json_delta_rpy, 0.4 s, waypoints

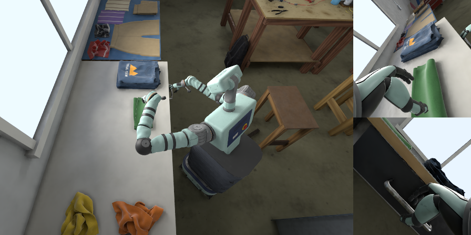R 644 -69 710, 26 31 -92, 58 71 40, 34, tips 13 16 105, 18 63 105, 3 63 105. L 523 278 938, -1 0 -100, -100 6 1, 60, tips 13 -3 104, 18 -75 106, 3 -76 105. Base. Camera -93 669 1932, 35 -40 -85, -68 -73 6

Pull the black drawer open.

{"right": {"position": {"x": 1.4, "y": 1.3, "z": -3.9}, "rotation": {"roll": 0.1, "pitch": 0.0, "yaw": 0.0}, "grip": 0.34, "thumb": {"thumb_x": 0.0, "thumb_y": 5.0, "thumb_z": 0.0}, "index": {"index_x": 0.0, "index_y": -4.0, "index_z": 0.0}, "middle": {"middle_x": 0.0, "middle_y": -5.0, "middle_z": 0.0}}, "left": {"position": {"x": -0.1, "y": -0.1, "z": 0.1}, "thumb": {"thumb_x": 0.1, "thumb_y": 0.1, "thumb_z": 0.0}, "index": {"index_x": 0.0, "index_y": 0.0, "index_z": -0.1}, "middle": {"middle_x": 0.1, "middle_y": -0.5, "middle_z": -0.1}}, "base": {"forward": 0.0, "left": 0.2, "turn_left": 0.0}}
